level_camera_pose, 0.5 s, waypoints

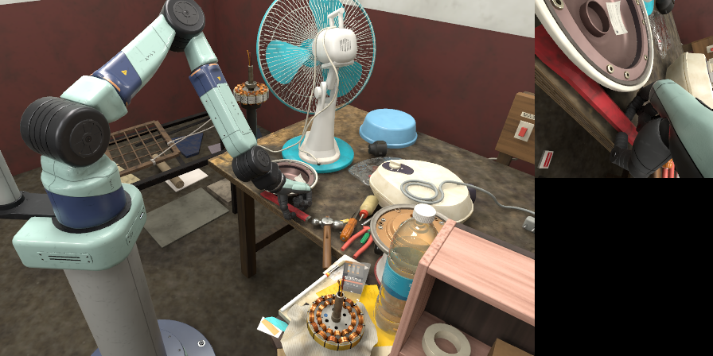R 86 702 829, 27 92 -28, 72 0 70, 7, tips 18 31 106, 18 62 108, 6 44 64, -10 41 57, -21 40 52. Camera 703, 0 57 82, 100 1 0
R522676457527592472572500570007t500500500i500500500m500500500r500500500l500500500

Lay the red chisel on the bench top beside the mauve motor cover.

R534674462542589481541500591000t501511494i503487493m500501499r500502498l500501499
